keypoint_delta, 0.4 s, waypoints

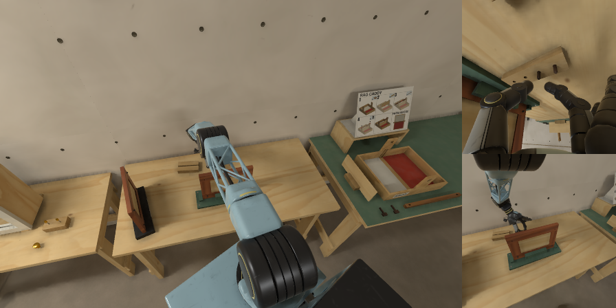R -94 1109 902, 43 88 -18, 39 0 92, 21, tips 0 -23 176, 30 125 157, 0 21 178, -30 123 159. Camera 1181, 0 74 67, 100 0 0

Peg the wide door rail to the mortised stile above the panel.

R503525499499500501499500501t500500500i500500499m500500500r500502498
